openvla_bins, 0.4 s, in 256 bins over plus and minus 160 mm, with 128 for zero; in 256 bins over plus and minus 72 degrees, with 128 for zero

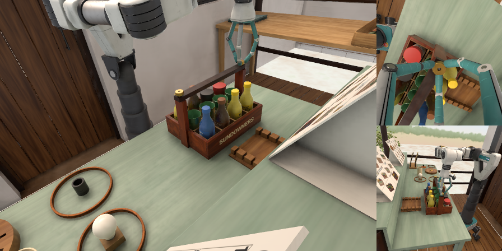R 203 -248 859, 10 79 60, 64 41 -65, 20, tips 0 -16 198, 15 8 199, -15 8 199. Base. Camera 566, -9 -79 -60

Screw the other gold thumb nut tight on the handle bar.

128 127 129 129 138 136 32 128 128 128 128 129 129 128 128 128 128 128 128
